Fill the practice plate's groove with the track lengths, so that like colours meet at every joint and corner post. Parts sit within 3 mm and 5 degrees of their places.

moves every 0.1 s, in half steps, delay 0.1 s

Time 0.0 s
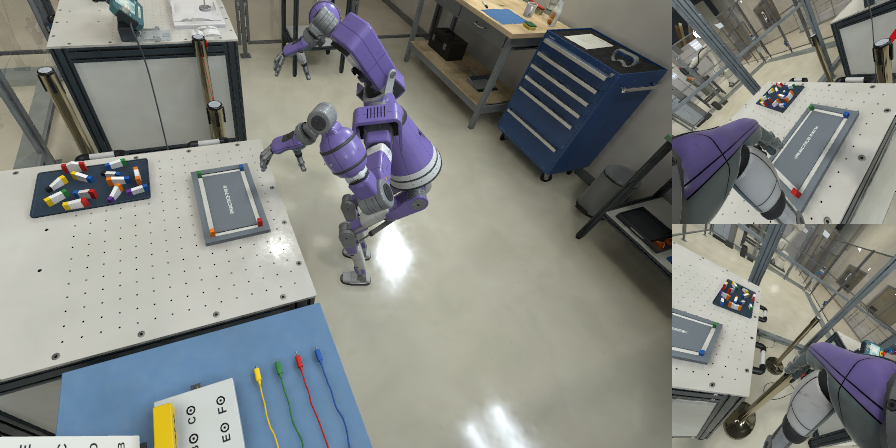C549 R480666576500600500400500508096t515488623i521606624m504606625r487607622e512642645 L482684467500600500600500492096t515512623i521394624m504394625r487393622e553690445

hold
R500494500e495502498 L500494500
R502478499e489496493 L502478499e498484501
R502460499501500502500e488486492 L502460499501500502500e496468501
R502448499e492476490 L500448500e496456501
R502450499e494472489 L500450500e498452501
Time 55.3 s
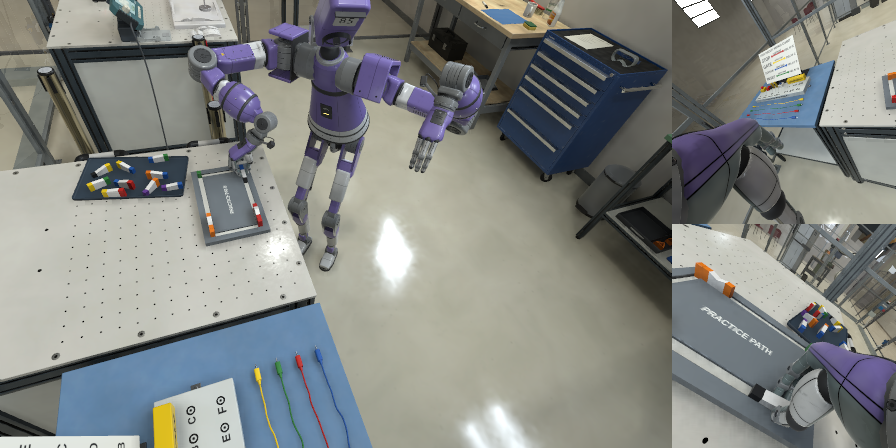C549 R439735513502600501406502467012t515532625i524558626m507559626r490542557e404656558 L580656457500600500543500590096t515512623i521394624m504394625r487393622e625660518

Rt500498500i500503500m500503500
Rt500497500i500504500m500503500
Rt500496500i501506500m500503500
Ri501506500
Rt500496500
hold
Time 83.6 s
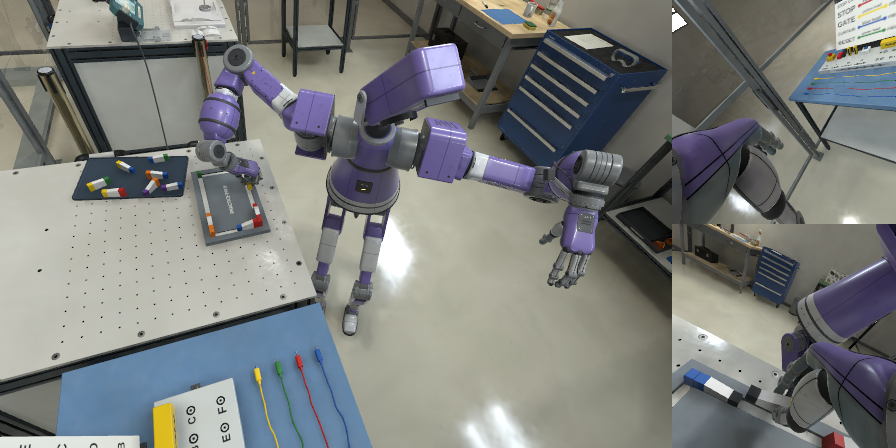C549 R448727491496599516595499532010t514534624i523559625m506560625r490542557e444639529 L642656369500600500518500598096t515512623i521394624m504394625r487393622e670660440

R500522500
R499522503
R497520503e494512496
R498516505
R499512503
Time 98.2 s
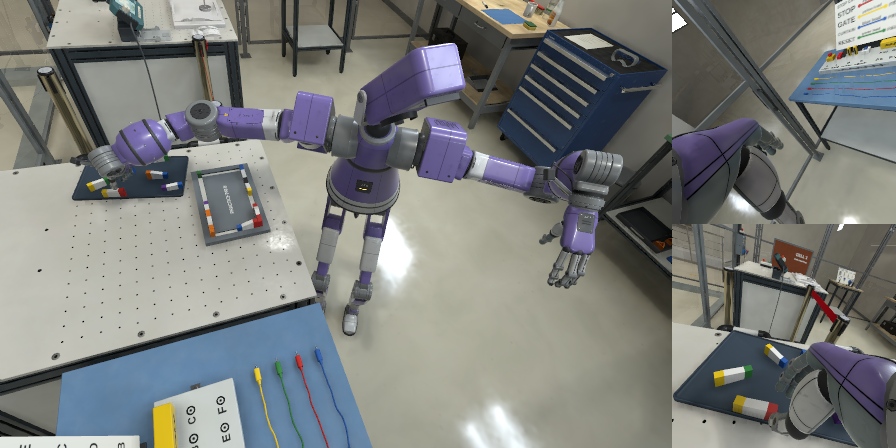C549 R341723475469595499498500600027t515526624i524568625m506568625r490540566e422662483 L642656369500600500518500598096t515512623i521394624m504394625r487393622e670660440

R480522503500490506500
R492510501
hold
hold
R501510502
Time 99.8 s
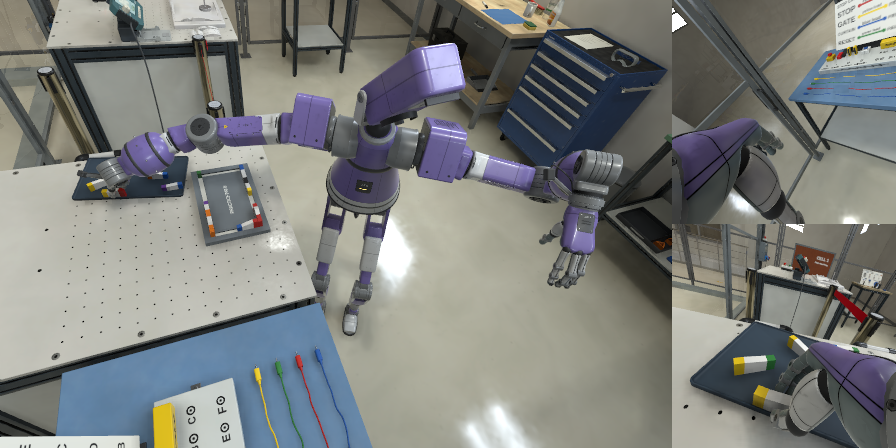C549 R335736476466594495487500599020t515530624i524565625m506565625r490540566e423669478 L642656369500600500518500598096t515512623i521394624m504394625r487393622e670660440

Rt500503501m500496501r500500501
Ri500497501m500497501
Rt500503500i500496500m500495500
Rt500500499i500495500m500497500
Rt500504499i500499499m500498499r500500499
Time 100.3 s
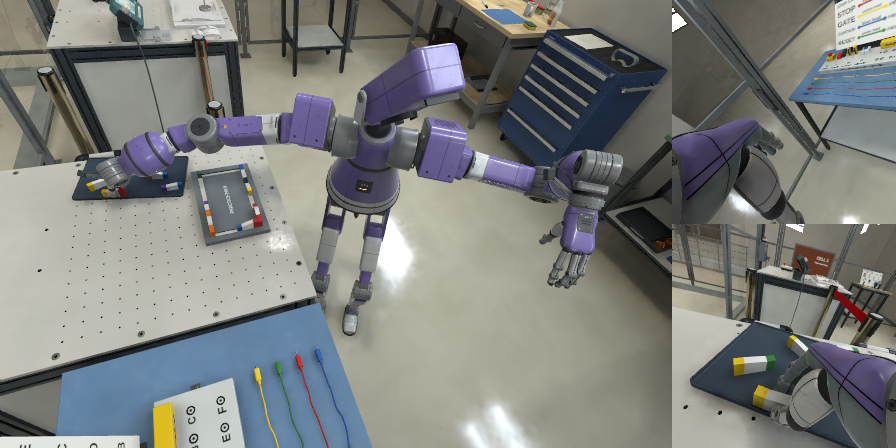C549 R335736476466594496487500599012t515533625i524560626m506560626r490540566e423669478 L642656369500600500518500598096t515512623i521394624m504394625r487393622e670660440

Rt501509498i499498499m500498499r500500497
Rt501510497m500498498
Ri499497499r500500497
Rt500507498m500496498r500500497
hold
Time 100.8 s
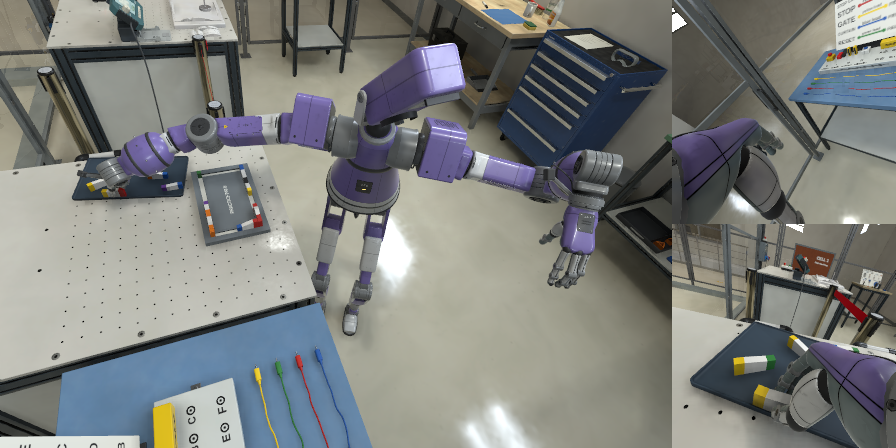C549 R335736476466594496487500599010t516535624i524560625m506560625r490540563e423669478 L642656369500600500518500598096t515512623i521394624m504394625r487393622e670660440

Rr500500497
hold
R500496500r500501497
R500482500
R500460500
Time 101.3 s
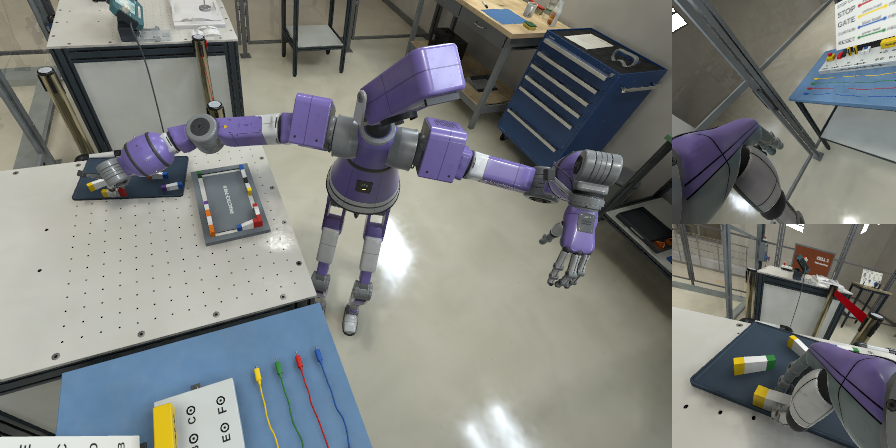C549 R335736476466594496487500599010t515535624i523560625m507560625r490541559e423669478 L642656369500600500518500598096t515512623i521394624m504394625r487393622e670660440

R500438500r500501499
R506424500499502498500
R536426499499512498500
R575440499500524500500e505442564
R608464502500534500500
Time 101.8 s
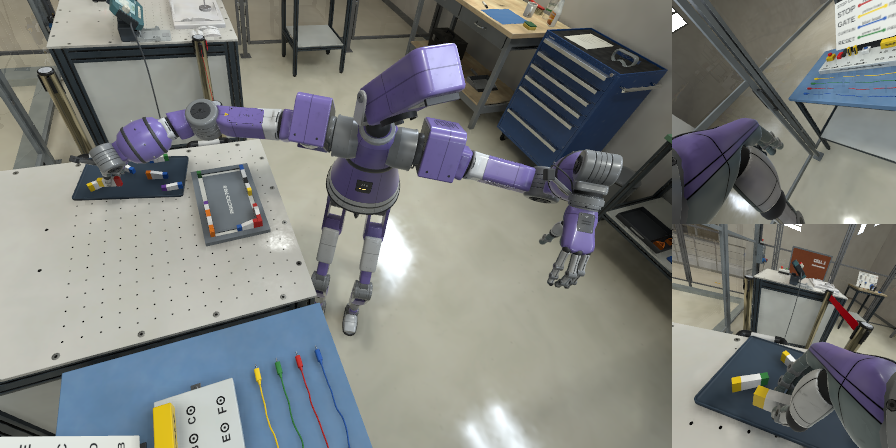C549 R338721476466594496491500600010t515535624i523560625m507560625r490542557e422659486 L642656369500600500518500598096t515512623i521394624m504394625r487393622e670660440

R627484501499542498500
R635496500501544497500
R637502499501546497500
R636502502501546497500
R636502502499546498500
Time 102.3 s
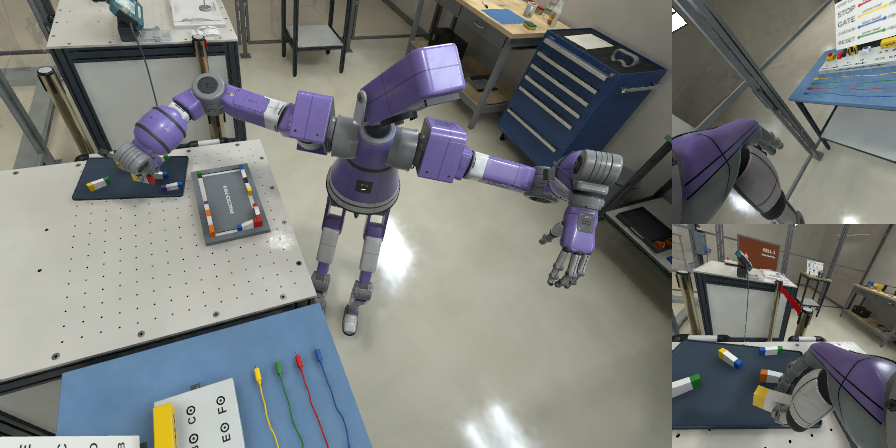C549 R369716477466594508524500597010t515535624i523560625m507560625r490542557e426648500 L642656369500600500518500598096t515512623i521394624m504394625r487393622e670660440

R633502501499544496500e512464515
R632502499499544496500e512452504
R635502500500546496500e512458504
R632502499501546497500e511474513
R635502500499546498500e511484517
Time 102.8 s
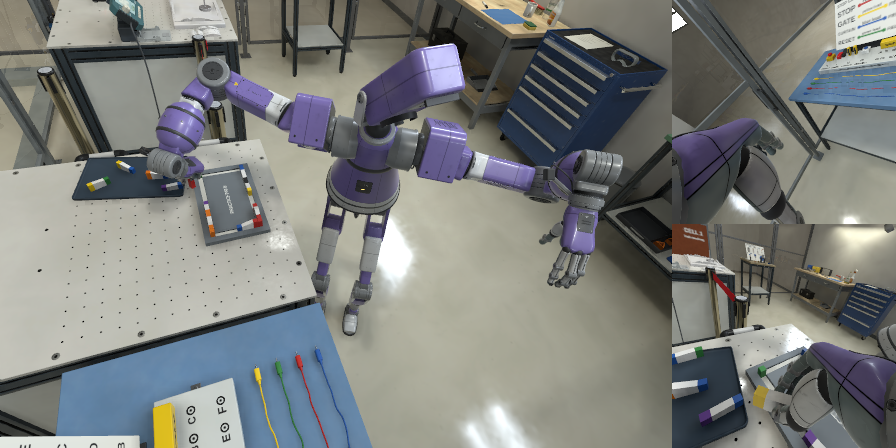C549 R403716477471594520559501581010t515535624i523560625m507560625r490542557e429638504 L642656369500600500518500598096t515512623i521394624m504394625r487393622e670660440

R635502500499546496500e512486519
R633502501499546496500e513486517
R632506499500546496500e511490517
R618514500501542497500
R601526500499536498500
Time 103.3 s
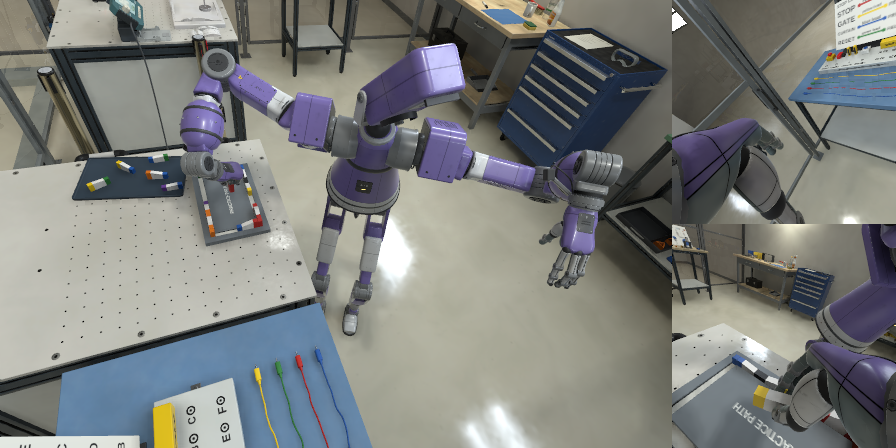C549 R437716478481594529585501553010t515535624i523560625m507560625r490542557e432634509 L642656369500600500518500598096t515512623i521394624m504394625r487393622e670660440

R566534500499524498500
R536536499499514496500
R515526499
hold
hold
